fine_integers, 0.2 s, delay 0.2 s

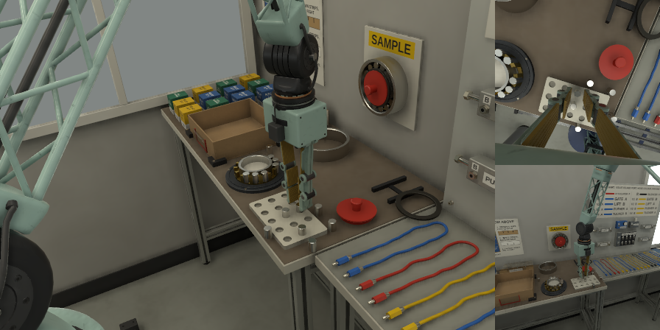R 600 341 54, 0 0 -100, 17 -98 0, 32. Camera 197 -421 646, 30 81 -50, 91 -40 -11
60027,34146,5387,-31273,-2749,-8,3247

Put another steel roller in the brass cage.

60026,34145,4887,-31263,-2746,-35,3250
